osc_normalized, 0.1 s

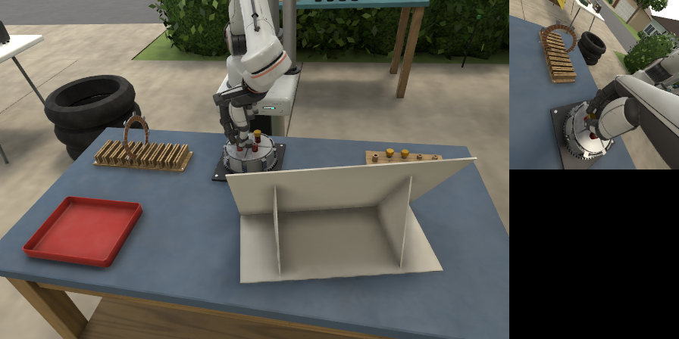R 552 87 102, 0 1 -100, -74 -67 -1, 8, tips 25 52 176, 34 83 177, 8 80 176, -14 60 80, -31 60 72. Base. Camera 1305 315 636, -75 -19 -64, -19 98 -7

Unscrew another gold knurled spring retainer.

[0.000, 0.000, 0.000, -0.002, -0.004, 0.330, 1.00, 0.000, 0.000, 0.000, 0.000, 0.000, 0.000, 0.000, 0.000, 0.000, 0.000, 0.000, 0.000, 0.000, 0.000, 0.000, 0.000, 0.000, 0.000]
